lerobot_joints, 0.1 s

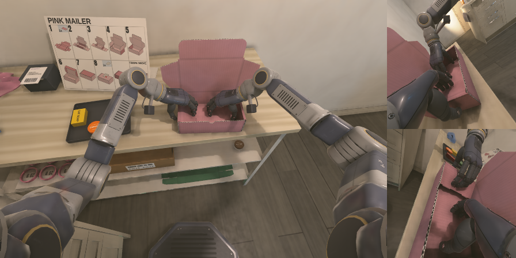R joints 35 64 -80 62 94 -62 -57, 570 -116 17, 2 1 -100, 27 96 2, 79, tips 15 0 124, 21 93 125, 4 95 125, -13 94 122, -27 94 108. L joints 18 43 -36 72 64 -82 -56, 541 39 54, 3 -15 -99, -21 96 -15, 58, tips 15 -11 124, 21 -83 125, 3 -84 126, -12 -83 122, -28 -85 109. Torso joints 584. Base. Head 0 55. Camera 101 0 594, 57 0 -82, 0 -100 0
{"right_j1.pos": 34.8, "right_j2.pos": 64.4, "right_j3.pos": -80.1, "right_j4.pos": 62.4, "right_j5.pos": 93.6, "right_j6.pos": -62.3, "right_j7.pos": -57.1, "right_grip.pos": 82, "right_thumb_x.pos": 15.0, "right_thumb_y.pos": -0.1, "right_thumb_z.pos": 123.8, "right_index_x.pos": 21.4, "right_index_y.pos": 92.9, "right_index_z.pos": 125.3, "right_middle_x.pos": 4.0, "right_middle_y.pos": 94.8, "right_middle_z.pos": 125.2, "right_ring_x.pos": -12.6, "right_ring_y.pos": 93.5, "right_ring_z.pos": 121.5, "right_little_x.pos": -27.4, "right_little_y.pos": 93.6, "right_little_z.pos": 107.6, "left_j1.pos": 17.6, "left_j2.pos": 43.3, "left_j3.pos": -36.4, "left_j4.pos": 71.7, "left_j5.pos": 63.6, "left_j6.pos": -81.6, "left_j7.pos": -55.8, "left_grip.pos": 60, "left_thumb_x.pos": 15.2, "left_thumb_y.pos": -10.8, "left_thumb_z.pos": 124.4, "left_index_x.pos": 21.3, "left_index_y.pos": -83.2, "left_index_z.pos": 125.2, "left_middle_x.pos": 3.3, "left_middle_y.pos": -83.7, "left_middle_z.pos": 125.5, "left_ring_x.pos": -12.1, "left_ring_y.pos": -83.3, "left_ring_z.pos": 121.8, "left_little_x.pos": -27.9, "left_little_y.pos": -85.4, "left_little_z.pos": 109.5, "t1.pos": 584.0, "forward.pos": 0.0, "left.pos": 0.0, "turn_left.pos": 0.0, "pan.pos": 0.1, "tilt.pos": 55.3}

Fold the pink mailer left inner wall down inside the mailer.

{"right_j1.pos": 34.4, "right_j2.pos": 63.3, "right_j3.pos": -80.3, "right_j4.pos": 60.9, "right_j5.pos": 93.7, "right_j6.pos": -62.0, "right_j7.pos": -58.6, "right_grip.pos": 66, "right_thumb_x.pos": 14.0, "right_thumb_y.pos": 9.8, "right_thumb_z.pos": 124.6, "right_index_x.pos": 21.5, "right_index_y.pos": 92.9, "right_index_z.pos": 125.3, "right_middle_x.pos": 3.9, "right_middle_y.pos": 91.4, "right_middle_z.pos": 126.2, "right_ring_x.pos": -12.6, "right_ring_y.pos": 93.7, "right_ring_z.pos": 121.5, "right_little_x.pos": -27.7, "right_little_y.pos": 95.1, "right_little_z.pos": 106.9, "left_j1.pos": 16.6, "left_j2.pos": 44.6, "left_j3.pos": -37.7, "left_j4.pos": 70.7, "left_j5.pos": 61.1, "left_j6.pos": -82.2, "left_j7.pos": -54.3, "left_grip.pos": 59, "left_thumb_x.pos": 15.3, "left_thumb_y.pos": -10.6, "left_thumb_z.pos": 124.4, "left_index_x.pos": 21.3, "left_index_y.pos": -83.1, "left_index_z.pos": 125.2, "left_middle_x.pos": 3.9, "left_middle_y.pos": -82.1, "left_middle_z.pos": 125.5, "left_ring_x.pos": -12.1, "left_ring_y.pos": -82.9, "left_ring_z.pos": 121.8, "left_little_x.pos": -27.9, "left_little_y.pos": -85.6, "left_little_z.pos": 109.4, "t1.pos": 583.1, "forward.pos": 0.0, "left.pos": 0.0, "turn_left.pos": 0.0, "pan.pos": 0.2, "tilt.pos": 55.3}
